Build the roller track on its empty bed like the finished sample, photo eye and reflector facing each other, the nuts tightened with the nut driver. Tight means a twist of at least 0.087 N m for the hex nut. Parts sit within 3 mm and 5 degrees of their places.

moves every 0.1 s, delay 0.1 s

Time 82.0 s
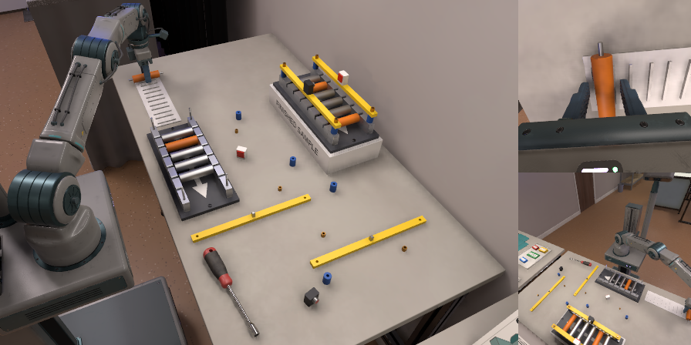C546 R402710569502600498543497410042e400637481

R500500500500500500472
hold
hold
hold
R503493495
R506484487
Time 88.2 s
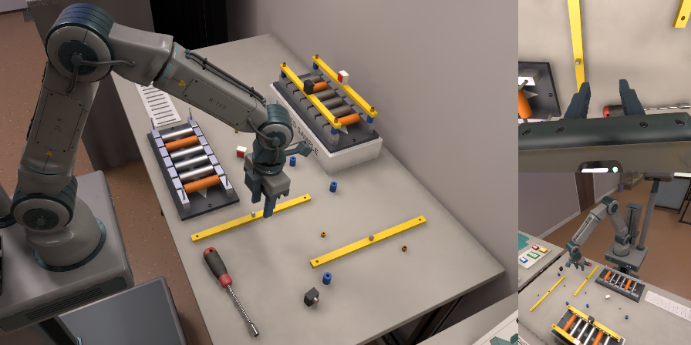C546 R508687399493599493555498417040e435581399

R549503457498496502500
R549505457498496502500
R547507458498496502500
R544511460498497502500
R540515465499498501500
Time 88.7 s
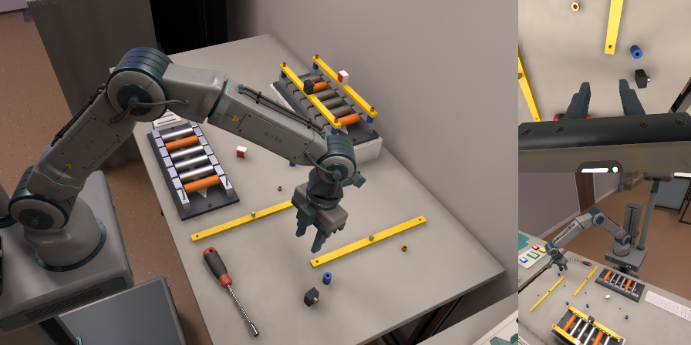C546 R532689377489599489561498421040e456596392

R527518477
R513518488
R504512497
hold
hold
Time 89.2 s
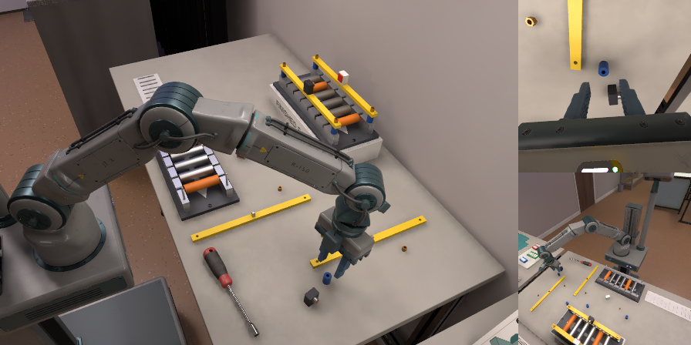C546 R542696369489599488562498422040e468609387

hold
hold
hold
R499508500499499500500
R499517500
R499527501
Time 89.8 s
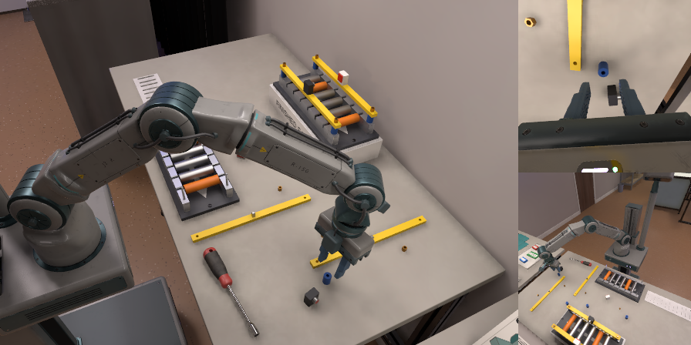C546 R542697369489599488563497422040e468609387

R499530501
R499526501
R500518501
R500509500
hold
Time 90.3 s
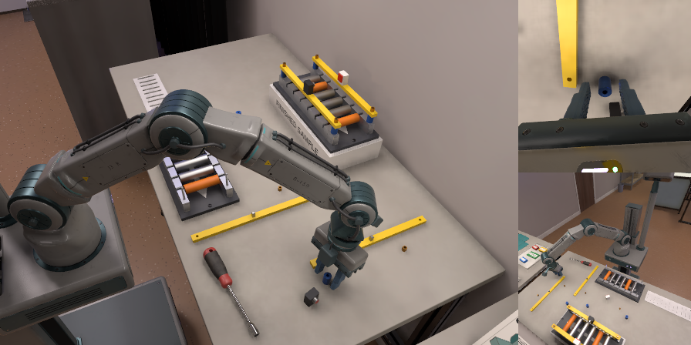C546 R542710369489599487563497422040e471613387

hold
R500499500499500500460
hold
hold
hold
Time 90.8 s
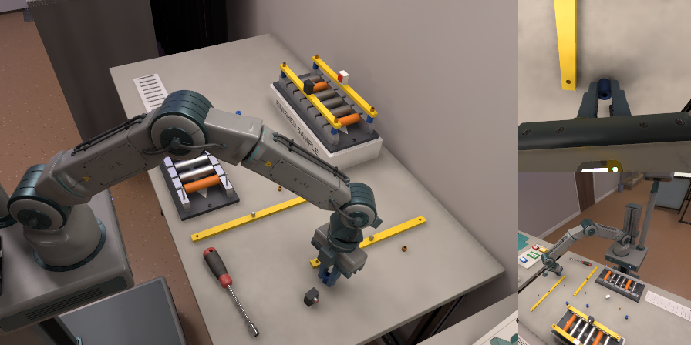C546 R542710369489599487563496422017e471614388

hold
hold
R495490503
R488479507
R474468516
R460465524
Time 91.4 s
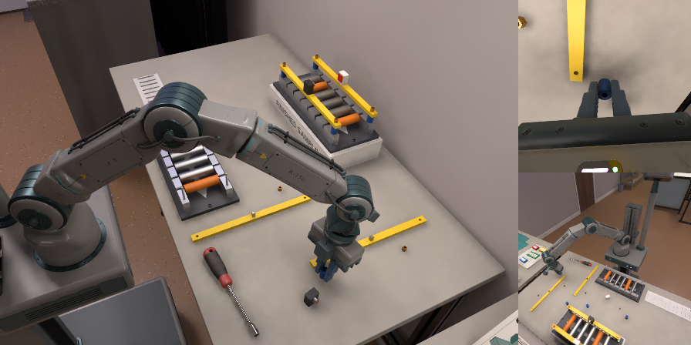C546 R539705371490599487563496422017e469610389

R449466530
R444469532
R442473534
R442475535
R441477535
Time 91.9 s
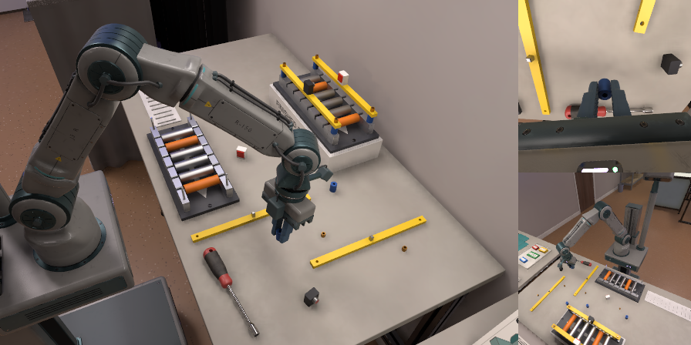C546 R512689386490599486563496422017e446588395

R441479535501501501500
R440482535
R439483536
R439485537
R439487538
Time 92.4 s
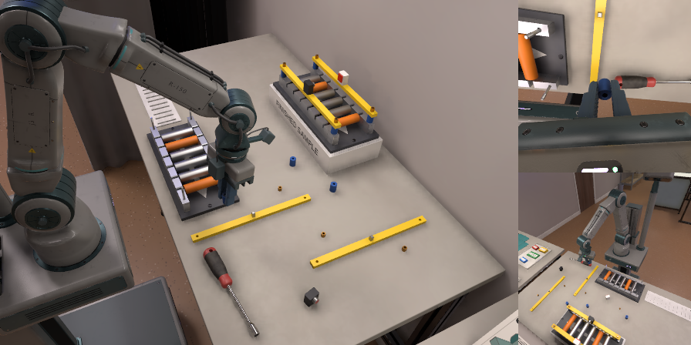C546 R482680404490599487562496422017e418575397

R441492537
R445498534
R462507524
R480514512
R494513504
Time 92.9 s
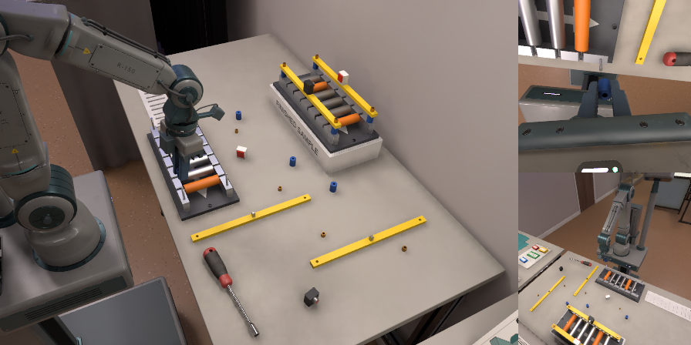C546 R456679419490599487562496422017e398571394

hold
hold
hold
hold
hold
R502510500
